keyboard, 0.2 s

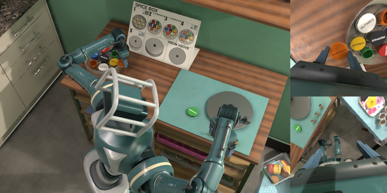R 248 1215 634, 0 100 0, 43 0 -90, 110. L -188 1439 1271, 0 100 0, -50 0 87, 57. Base. Camera 2348, -3 81 58, 100 4 0

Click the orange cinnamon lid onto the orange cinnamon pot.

L> a40 f1 w11 x10
